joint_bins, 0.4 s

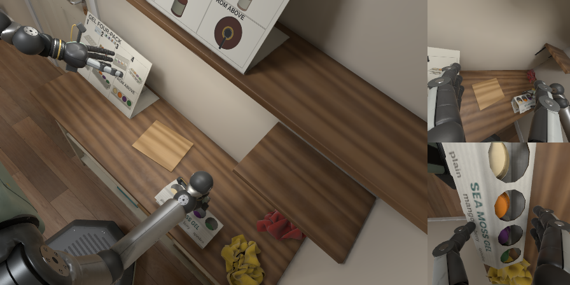R joints 7 0 2 96 -7 -109 2, 481 -248 75, -10 -3 -99, 99 4 -10, 102, tips 0 -52 145, 23 68 147, 0 68 147, -23 67 146. L joints 82 91 -93 138 -19 -17 -152, 530 236 410, 75 -47 -46, -28 -86 43, 126, tips 0 76 145, 23 -74 147, 0 -74 147, -23 -74 147. Torso joints 881. Base. Camera 214 -388 1105, 46 24 -86, 69 -70 17

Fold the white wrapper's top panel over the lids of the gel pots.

131 128 127 123 128 125 128 203 128 128 128 128 128 128 128 128 128 128 128 128 128 128 128 128 128 128 128 255 128 128 128 128 128 128 128 128 128 128 128 128 128 128 128 128
